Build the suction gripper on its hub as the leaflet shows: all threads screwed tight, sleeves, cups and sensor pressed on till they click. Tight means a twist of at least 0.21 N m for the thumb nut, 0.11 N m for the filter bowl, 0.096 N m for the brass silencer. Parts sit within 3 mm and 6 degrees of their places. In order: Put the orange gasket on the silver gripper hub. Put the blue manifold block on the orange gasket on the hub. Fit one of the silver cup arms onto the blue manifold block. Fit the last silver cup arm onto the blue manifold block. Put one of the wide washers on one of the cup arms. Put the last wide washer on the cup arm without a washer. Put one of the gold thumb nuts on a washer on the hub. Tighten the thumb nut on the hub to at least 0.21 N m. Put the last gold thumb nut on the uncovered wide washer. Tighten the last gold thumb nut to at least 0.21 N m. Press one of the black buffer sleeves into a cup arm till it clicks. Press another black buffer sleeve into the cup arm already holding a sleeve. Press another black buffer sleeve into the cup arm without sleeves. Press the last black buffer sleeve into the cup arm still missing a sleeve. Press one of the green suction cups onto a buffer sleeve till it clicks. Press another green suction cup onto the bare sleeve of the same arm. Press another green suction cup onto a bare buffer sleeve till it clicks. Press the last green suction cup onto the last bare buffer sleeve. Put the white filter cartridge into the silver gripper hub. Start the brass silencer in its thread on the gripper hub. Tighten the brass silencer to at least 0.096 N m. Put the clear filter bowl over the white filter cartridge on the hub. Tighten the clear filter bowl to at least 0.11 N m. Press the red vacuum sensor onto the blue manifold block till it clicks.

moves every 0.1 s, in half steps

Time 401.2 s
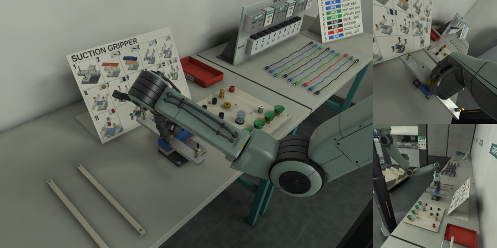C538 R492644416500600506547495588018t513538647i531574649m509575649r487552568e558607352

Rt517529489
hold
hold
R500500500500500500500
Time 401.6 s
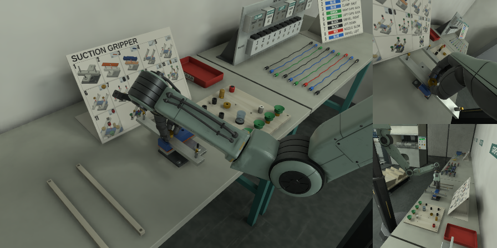C538 R492644416500600506548495588017t515538647i531575649m507573648r487552568e558607352

R498500501t517530488i497487495m500488494
Ri497485495m500491496
hold
Rt514526490i497486495m500492497
Rt507512497i498494498m500496499
Rt500499500i499500500m500500499
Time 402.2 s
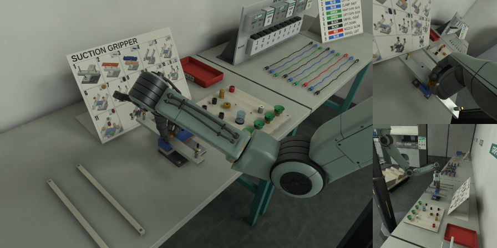C538 R492644416500600506548495588017t516538647i531576649m507572648r487552568e559608351

Ri500501500m500500499
Rt501500500m500501500
Rt502500500i500501500m500501500
Rt502499500i500502500m500502500
Rt503495500i500506500m500507500r500499502
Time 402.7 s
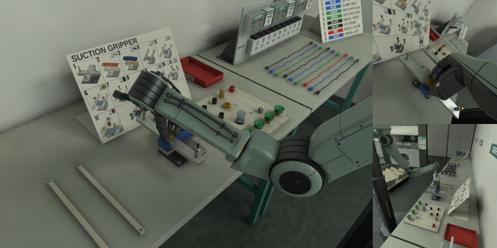C538 R492644416500600506548495587022t515535648i531578649m507574648r487552568e558607351

Rt504494500m501509501r500498506
Rt505494501m501509502
Rt502498501i499500501m501504502r500499506
Rm500500501r500499506
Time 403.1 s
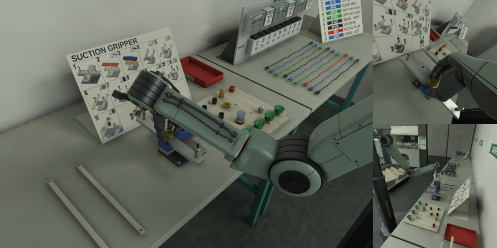C538 R492644416500600506548495588036t520528648i531583650m508584650r487550574e558607352

Rr500499505
Rr500499504
hold
Rt500501500
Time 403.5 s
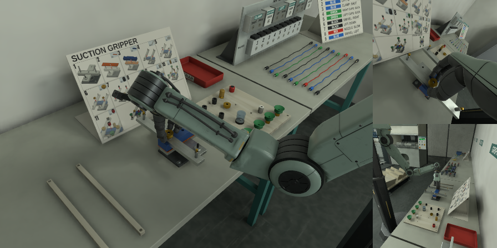C538 R492644416500600506548495588034t519529649i530582650m508582650r487549580e558607352

R500500500500474500500
R500498500497438499500
R503498501498420501500
R503498501501420502500
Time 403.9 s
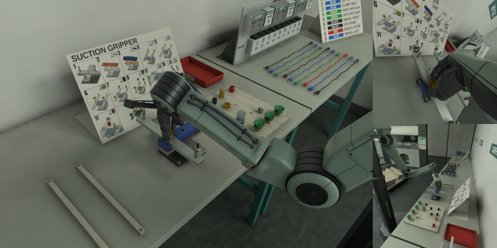C538 R492644416499600504504496600033t519530649i530582650m508582650r487549580e568613349

R502500499501424502500
R502500499501426502500
R503500501501430502500
R503500501501432502500
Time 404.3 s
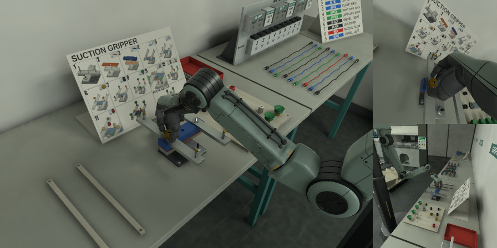C538 R492644416497600503457496590033t519530649i530582650m508582650r487549580e580617347

R501500502499432503500t500503500i500495500m500496500
R501500502499432503500t500507500i500492500m500493500
R501500502500434500500t500510500i500489500m500490500
R501500502500438500500t500510500i500493500m500494500
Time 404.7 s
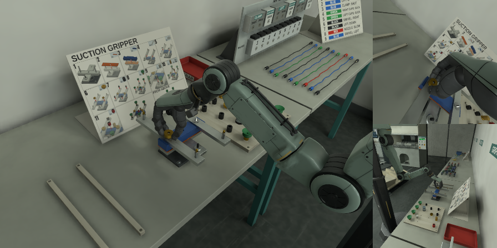C538 R492644416496600501415496553022t520535649i531575651m508576651r487549580e584618351

R501500502499448503500t500502499i500497499m500499499
R501500502499472503500t499516494i499492496m500494496r500500498
R500502500498516501500t500528489i498486494m500488493r500500496
R500500500498550501500t500534486i497482493m499485493
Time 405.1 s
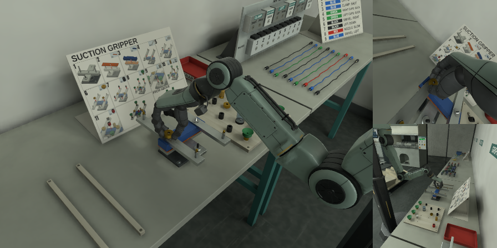C538 R492644416495600500410495543019t522536648i531574650m508575649r487549578e584617353

R500498500500564500500i497484494r500500496
R500498500502566499500t502530489i497485495m499484494r500500497
R499498503502566499500t506531488m500482493r500500497
R500498504500566500500t509532488m500481492r500501497
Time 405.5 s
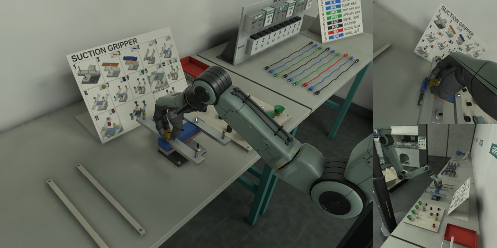C538 R491644416496600503446496584017t512538647i531571649m508577650r487549573e583618348

R502498504500570500500t512532487r500501497
R504498503502572499500t515532487r500501497
R505498504501574497500
R505498504499580498500t520532488m498479491r500501497
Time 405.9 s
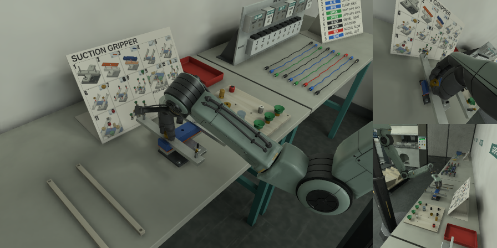C538 R491644416497600505489495599015t507539646i532569649m509578650r487550570e574615348

R506498503499584498500
R508498502498576496500t524532488m498478490r500501498
R510498502498558496500t526532488
R512498501498538496500t529532487
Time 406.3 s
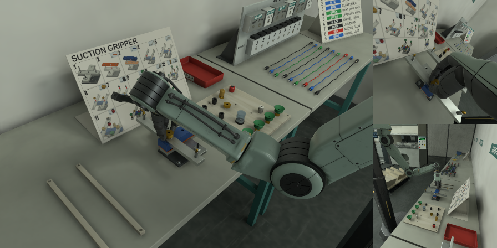C538 R489644417499600506543495590006t528546646i530564647m508578651r487551567e560608351

R515498499498522496500t505531487i498492496m499480491
Rt493519492i498489496m499480492
Rt490510496m499484493
R505498484
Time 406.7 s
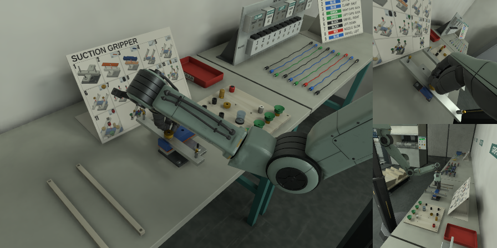C538 R491644418500600506549495587000t534560641i530569649m508573649r487551567e557607352

Rt490509497
R506498486497500499500t490506498i498486495m499485494
R503496496500500500500i498486495 B500500500
Rt489506498
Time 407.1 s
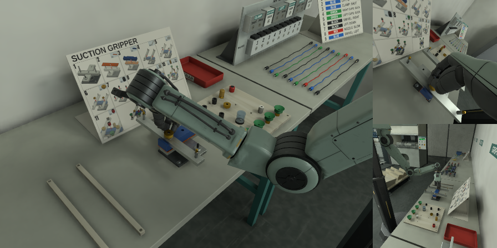C538 R491644419500600507549494587000t533559642i530569650m508572649r487551567e557607352

Rt490508497m499486494
Ri498486495m499486494
R502498499500500500500
Rt490509497m498486494
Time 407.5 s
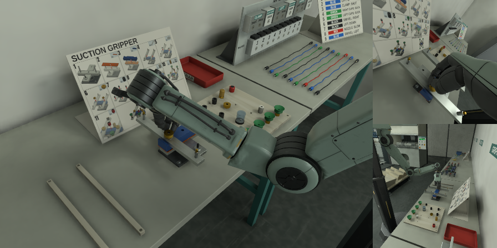C538 R491644419500600508549493587000t532558642i531568650m509569649r487551567e557607353

Rm498487494
Rt491509496m499487494
R502500499500500500500i497486495
Rt491507495
